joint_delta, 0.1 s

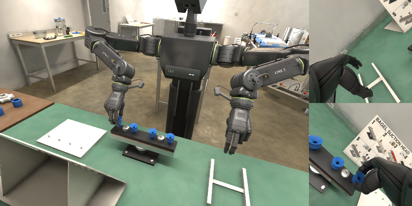R joints 107 47 -115 116 58 -60 78, 534 -158 134, 0 0 -100, 100 5 0, 21, tips 13 23 104, 20 57 105, 5 56 105, -8 35 47, -18 34 43. L joints 117 61 -121 116 64 -59 66, 533 253 169, 0 0 -100, -100 -4 0, 66, tips 12 0 105, 20 -78 106, 5 -79 105, -8 -34 55, -18 -33 50. Torso joints 696. Base. Camera 1001 158 537, -82 -29 -50, -36 93 5

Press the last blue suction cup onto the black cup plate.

R493497499498491503505482t502521493i498487496m500489496r500501499l500501500 L500500500500500500500499t500500500i500500500m500499500r500500500l500499499 B500500500
